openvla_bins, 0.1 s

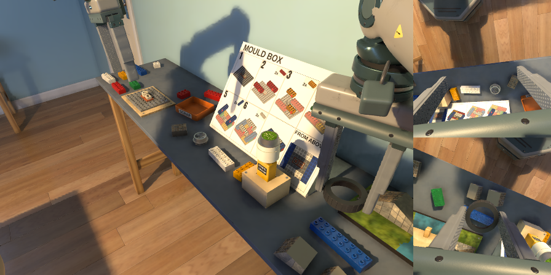R 206 81 428, 4 82 58, -75 -36 56, 58. L -203 -163 709, 20 86 47, -51 -32 80, 128. Camera 559, -6 -81 -58

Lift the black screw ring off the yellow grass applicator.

128 128 128 128 128 128 97 128 129 131 124 129 125 255
